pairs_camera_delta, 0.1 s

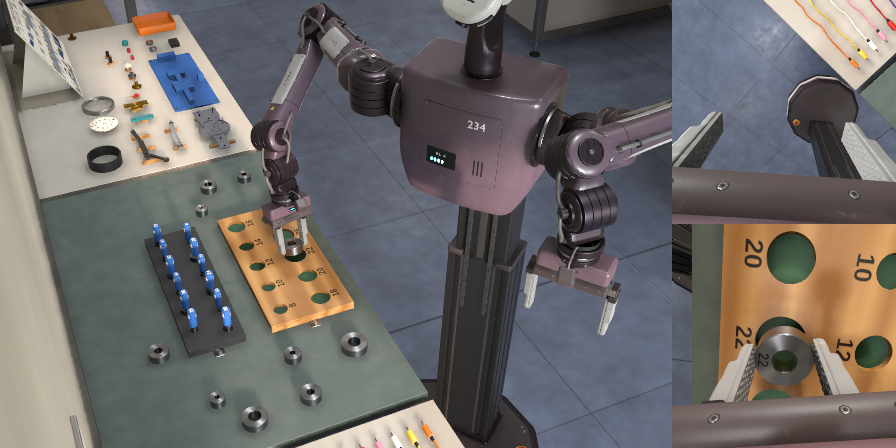R -105 48 2066, 11 86 50, -82 36 -44, 52. L 364 139 1351, 1 78 62, -86 -31 41, 110. Base. Camera 1350, -1 -79 -62

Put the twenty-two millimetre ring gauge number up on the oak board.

R: position x=+4 y=+2 z=-1 grip=-10 | L: position x=+1 y=+0 z=+0 rotation rx=-0.1 ry=+0.0 rz=+0.0 | base forward=+0 left=+0 turn_left=+0.0
